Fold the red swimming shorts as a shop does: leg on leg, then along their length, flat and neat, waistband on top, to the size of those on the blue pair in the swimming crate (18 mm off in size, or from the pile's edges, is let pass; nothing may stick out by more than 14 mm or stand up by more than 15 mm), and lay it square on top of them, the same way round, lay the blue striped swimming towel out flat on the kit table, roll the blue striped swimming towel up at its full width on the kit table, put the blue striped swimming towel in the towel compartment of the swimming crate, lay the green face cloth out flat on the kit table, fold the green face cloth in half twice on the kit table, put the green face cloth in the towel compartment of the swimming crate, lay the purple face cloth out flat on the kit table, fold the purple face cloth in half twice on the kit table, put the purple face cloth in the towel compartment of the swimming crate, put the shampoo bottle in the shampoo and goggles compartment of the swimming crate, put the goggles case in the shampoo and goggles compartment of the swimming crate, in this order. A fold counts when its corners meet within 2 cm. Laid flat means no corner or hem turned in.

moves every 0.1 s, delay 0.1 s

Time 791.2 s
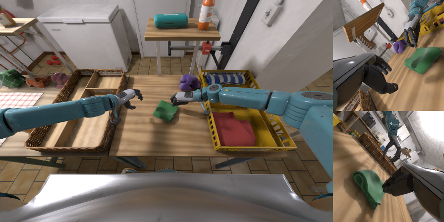C557 R510624346459589520410457509000t514544624i522550626m504550625e597559293 L459613340520594528447535423041t515481624i521425625m504425625e378554271 E500557

Ri499496498m500498499
Rt502510496i499493497m500497498
Rt502511496
hold
R500501500499500500500t503511496i498492497m500496499
R503503501496504497500t502506497i499496498m500499499
R507505503493510494500t502502499i499499499m500501500
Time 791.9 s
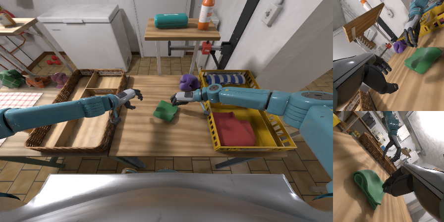C557 R510624346459589520410457509000t514544624i522550625m504550625e597559293 L459613340520594528447535423041t515481624i521425625m504425625e378554271 E500557

R508506504492512493500t502492500i500508500m500509500
R507507504491512493500t502496501i500504501m500504501
R504508503491513493500t501492501i500507501m500507501
R502508503491513492500t500496500i500503500m500502500
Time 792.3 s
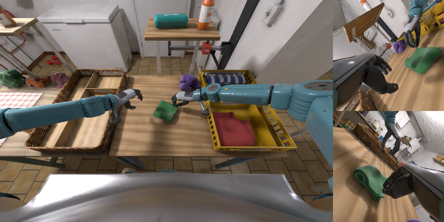C557 R513627347470594515410467528001t515539624i521555625m504556625e596552297 L459613340520594529447535423041t515481624i521425625m504425625e378554271 E500557

R501509502494508493500t500492500i500507499m500507500
R500510502497503495500t500499500i500501500m500501500
R498510501498500496500t500495500i500505500m500505500
R497508501498500496500t500498500i500502500m500502500
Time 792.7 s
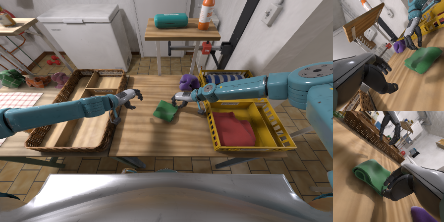C557 R514631348481598509412479541013t515533624i521561625m504561625e590545302 L459613340520594528447535423041t515481624i521425625m504425625e378554271 E500557

R497506501497500495500t500492500i500508500m500508500
R498504500497500494500t500498500i500502500m500502500
R499502501t500493500i500508500m500506500
R499501501t500498500i500505500m500501500
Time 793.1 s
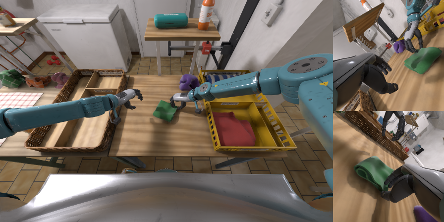C557 R513634348487599505410486542022t515528624i521565625m504566625e584542305 L459613340520594528447535423041t515481624i521425625m504425625e378554271 E500557

R499501501500500501500t500495500i500509500m500504500
R498500501501500501500t500499500i500505500m501500500
R497501501501500501500i500503501
R497500501501500502500t500503500m500498500
